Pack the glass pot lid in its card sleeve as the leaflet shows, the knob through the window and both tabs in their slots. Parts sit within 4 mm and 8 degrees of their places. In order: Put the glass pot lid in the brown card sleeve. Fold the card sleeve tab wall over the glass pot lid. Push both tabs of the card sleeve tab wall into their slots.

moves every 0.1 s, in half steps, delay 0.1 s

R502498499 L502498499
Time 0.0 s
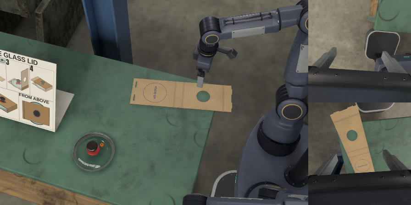C558 R545795469500600500471500404110e622724473 L527803325500600500530500596110e602725315

L490498507501502502500
L473496519503506507500
L458494528504508509500
R503500501 L451492531505510511500
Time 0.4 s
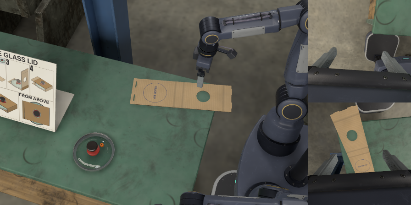C558 R545795469500600500471500404110e622724473 L523803328497600502532500595110e600725316

L445492534506510513500
L441492538507510515500
L436490543509512516500
L432490544509514516500
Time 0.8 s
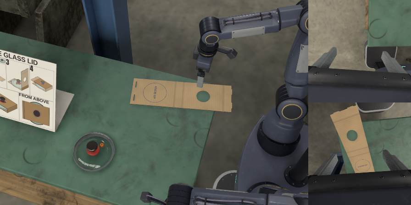C558 R545795469500600500471500404110e622724473 L510801336488599507540499592110e592724317

L427488547507514516500
L423488548508514518500
L420488552509516520500
L419488553509516520500
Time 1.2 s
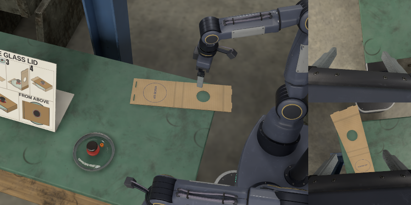C558 R545795469500600500471500404110e622724473 L493799346477596515550499587110e582724320

L418486555511516519500
L418486555511516519500
L417486553509516520500
L413484555509516520500
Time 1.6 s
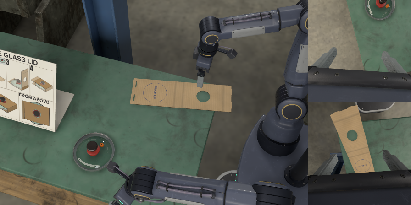C558 R545795469500600500471500404110e622724473 L474796358467591525561500580110e569726324

L417486553509516520500
L419486553509516520500
L420484552511516519500
L418482551511514519500
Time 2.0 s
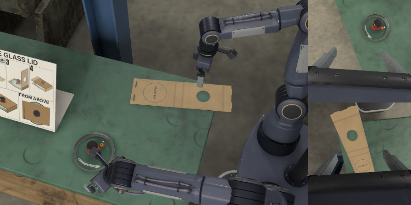C558 R545795469500600500471500404110e622724473 L455794370458583536570504571110e556730328

L425484548508514518500
L429486546508514518500
L432488544509512516500
L435488545509512516500
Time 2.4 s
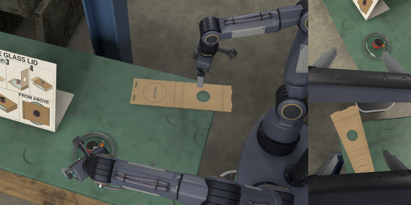C558 R545795469500600500471500404110e622724473 L438791381452575546576509564110e543738332

L443488539507512515500
L446490536507510515500
L451490533506510513500
L458492528505508511500
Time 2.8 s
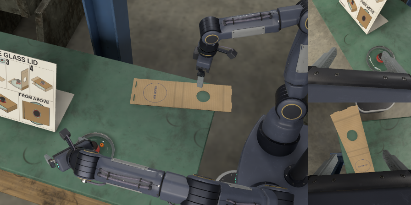C558 R545795469500600500471500404110e623724473 L425789390450568554580514558110e531748337

L472492521503506507500
hold
L501498502501500502500
L504498498
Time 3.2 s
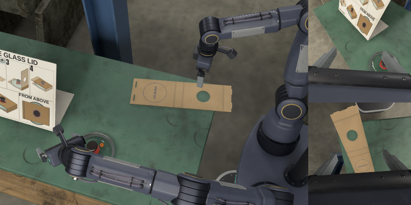C558 R545795469500600500471500404110e623724473 L419788393449565557582516555110e525755341

hold
R505502502498502501500 L505502502502496499500
R514506507495504504500 L510510507501488497496
R523510512492506506500 L513514509500482496500
